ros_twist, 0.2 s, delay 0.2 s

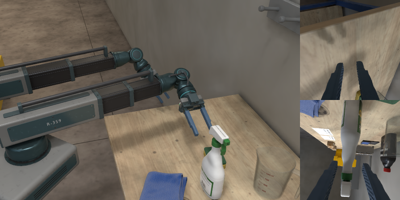R 398 -656 186, -64 -68 -36, 73 -68 0, 47. L 652 -374 83, 6 -61 -79, 62 -60 51, 24. Camera -426 -913 880, 72 41 -56, 49 -87 -1

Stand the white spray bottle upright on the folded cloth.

right_twist: {linear: {x: -0.084, y: -0.082, z: 0.000}, angular: {x: 0.00, y: 0.00, z: 0.00}}
right_gripper: {position: 0.047}
left_twist: {linear: {x: 0.000, y: 0.000, z: 0.000}, angular: {x: 0.00, y: 0.00, z: 0.00}}
left_gripper: {position: 0.024}
